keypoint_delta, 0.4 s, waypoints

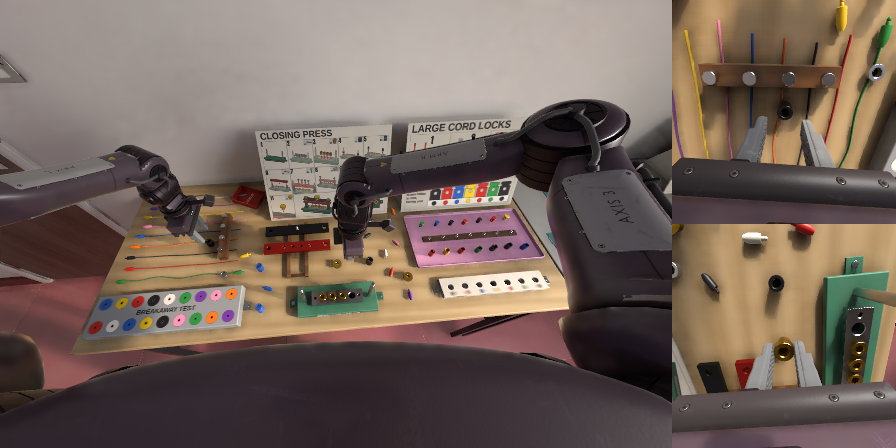R 39 600 302, 0 100 0, 8 0 -100, 22. L -421 626 379, 0 100 0, 9 0 -100, 38. Base. Head -2 56. Camera 695, 0 83 55, 100 0 0

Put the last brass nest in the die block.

R505507403502500478499500521 L500500500500500500500500500 B500500500 E499500
